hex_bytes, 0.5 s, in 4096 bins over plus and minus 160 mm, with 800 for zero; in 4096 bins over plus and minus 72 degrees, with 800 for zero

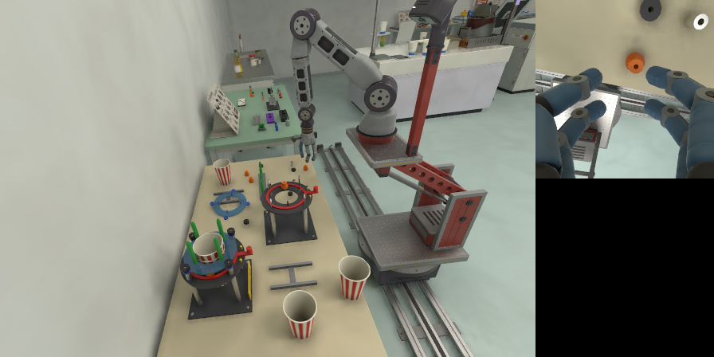R 140 739 1258, 0 100 -1, -31 0 95, 40, tips 18 -28 146, 18 28 146, -18 28 147, -18 -28 146. Base. Camera 830, -6 56 82, 99 11 0

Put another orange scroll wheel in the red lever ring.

7728A2908800800800AE0800800800800800800800800800800800800800800800
